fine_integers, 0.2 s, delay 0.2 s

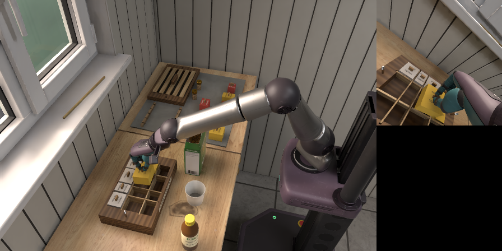R 652 216 132, 3 0 -100, 100 0 3, 0, tips 15 37 124, 17 53 126, 6 45 63, -10 43 56, -22 42 51. Base. Camera 284 886 1052, 20 -70 -69, -96 -27 -1
65201,21636,13200,22122,22078,349,0,1527,3710,12426,1656,5292,12599,649,4480,6296,-994,4343,5578,-2203,4198,5102,0,0,0

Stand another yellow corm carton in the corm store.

65306,21636,12638,22313,21318,859,0,1767,4889,12031,1838,4160,12194,649,4481,6286,-1003,4367,5555,-2168,4203,5115,-3,-11,0
